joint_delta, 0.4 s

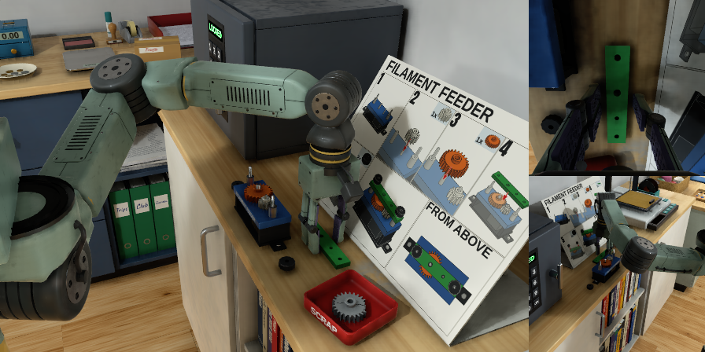R joints -69 108 79 111 69 93 42, 662 77 881, 0 0 -100, 100 6 0, 40. Torso joints 558. Base. Camera 340 -564 1405, 27 82 -50, 95 -32 0

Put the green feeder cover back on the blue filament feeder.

R500500500500500500500476 B500500500
